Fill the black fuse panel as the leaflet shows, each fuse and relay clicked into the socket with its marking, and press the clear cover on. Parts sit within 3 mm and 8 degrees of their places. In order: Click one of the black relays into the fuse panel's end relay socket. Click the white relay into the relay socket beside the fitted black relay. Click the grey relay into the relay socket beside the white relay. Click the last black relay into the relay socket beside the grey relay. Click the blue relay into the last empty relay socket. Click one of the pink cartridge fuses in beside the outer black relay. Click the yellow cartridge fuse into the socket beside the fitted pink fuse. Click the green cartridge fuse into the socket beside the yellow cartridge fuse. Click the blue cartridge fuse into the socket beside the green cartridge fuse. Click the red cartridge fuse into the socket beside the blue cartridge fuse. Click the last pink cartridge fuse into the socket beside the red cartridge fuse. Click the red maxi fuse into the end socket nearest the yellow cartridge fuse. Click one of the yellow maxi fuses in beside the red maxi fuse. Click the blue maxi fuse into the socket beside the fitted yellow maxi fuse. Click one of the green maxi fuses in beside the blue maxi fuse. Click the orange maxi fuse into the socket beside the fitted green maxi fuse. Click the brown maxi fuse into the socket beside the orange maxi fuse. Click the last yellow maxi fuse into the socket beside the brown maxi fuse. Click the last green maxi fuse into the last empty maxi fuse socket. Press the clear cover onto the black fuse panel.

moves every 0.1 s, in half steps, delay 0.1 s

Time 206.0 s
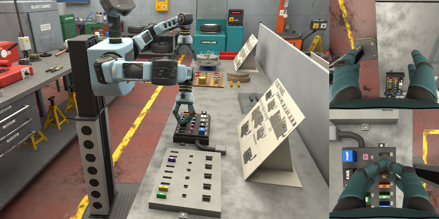C524 R520633519492590458402499519000t519497630i519506632m481520631r481481631e499562473 L528586638500600500598500481112t519566631i519434631m481434631r481566631e476556688

hold
hold
R497508497
R497516497
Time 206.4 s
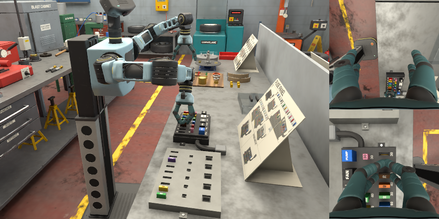C524 R520634519492590458402500519000t519497630i519506632m481520631r481481631e499563473 L528586638500600500598500481112t519566631i519434631m481434631r481566631e476556688

R497520497r500540474
R498520499
R499520497
hold
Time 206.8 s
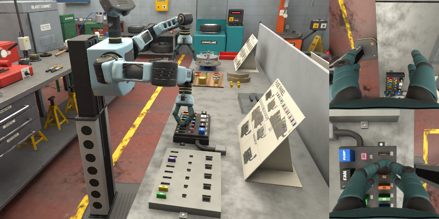C524 R520636519492591458402500519000t519497630i519506632m481520630r481481630e499564473 L528586638500600500598500481112t519566631i519434631m481434631r481566631e476556688

R497504497
R497498497
hold
hold
